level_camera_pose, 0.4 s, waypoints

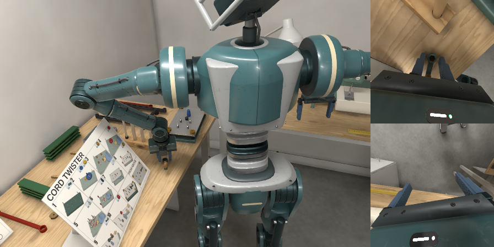R 479 703 1069, 0 100 0, -100 0 -3, 110. L -151 847 1025, -3 96 27, 99 0 11, 34. Base. Camera 869, -4 55 83, 100 7 0
R620676517500600500400500497110 L462712506497596527599500511034 B500500500

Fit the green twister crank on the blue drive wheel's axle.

L462713506498596527599500511034
